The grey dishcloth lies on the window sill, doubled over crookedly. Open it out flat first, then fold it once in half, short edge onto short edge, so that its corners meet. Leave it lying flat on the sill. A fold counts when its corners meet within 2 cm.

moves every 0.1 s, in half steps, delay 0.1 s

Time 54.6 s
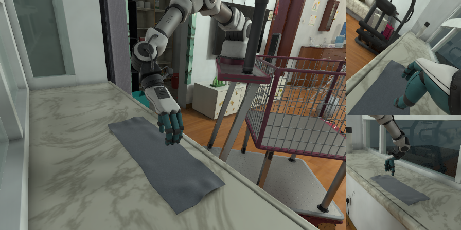C524 R496569374503600495553494416053t515512624i521580626m504580625r487582622e524467463

R424496606504496501500t500510500i500495500m500495500r500495500
R425496604t500502500i500495500m500496500r500495500
R424496606504498501500t500502500
R425496604505498503500t500503499i500496499
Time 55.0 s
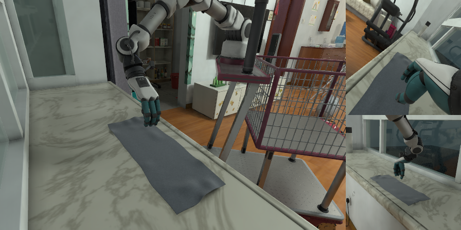C524 R480568397502600497555496417039t515519624i521573626m504573625r487574622e515463475

R425496604505496503500t501514497i500491498m500495499
R424498606t500504500i500498500m500499500e460502555
R425498604502498501500t499498501i500503501m500501500e460508555
R428498601502498501500e465510550
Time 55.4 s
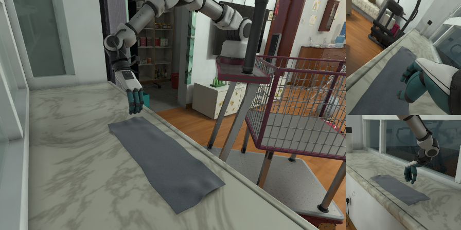C524 R463569419501600499557499418030t515525624i521569625m504571625r487573622e507463487

R457496560502498501500e480508528
R484496525t500498500
hold
hold
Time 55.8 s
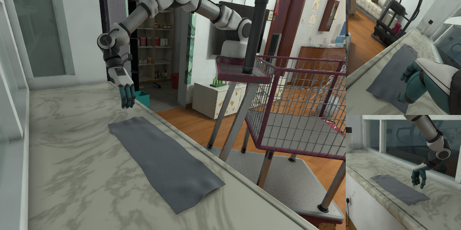C524 R458568427500600500557500418036t515521624i521572626m504573625r487573622e504463490

R503526497
R505556497498500499500
R506570499
R504560499498502499500
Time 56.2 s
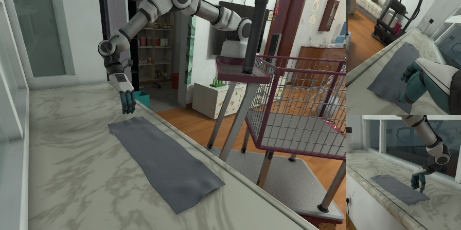C524 R458578426501600499557499418037t515521624i521572626m504573625r487573622e503471490

R503548497
R504538499
R504528499
R502520501
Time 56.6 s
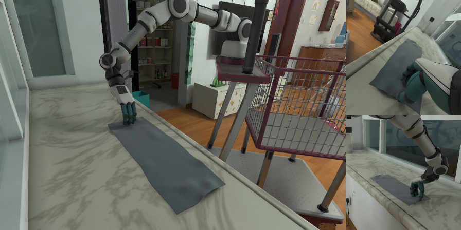C524 R459587426502600499557498418037t515521624i521572626m504573625r487573622e501478488

R502510501
R502508501
Rt500504500i500494500m500495500r500494500
hold
Rm500495500r500494499
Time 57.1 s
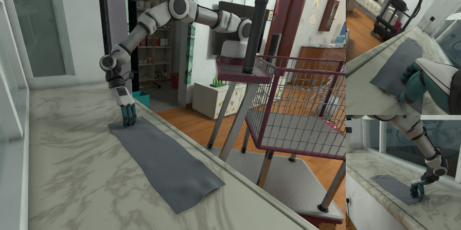C524 R458588426501600499557498418034t516522624i521571626m504571625r487571622e501478488

Rt499504500i500493499m500495500r500494499
Rm500495500r500494500
Rt499500500i500494500m500495500
Ri500496500m500495500r500495500
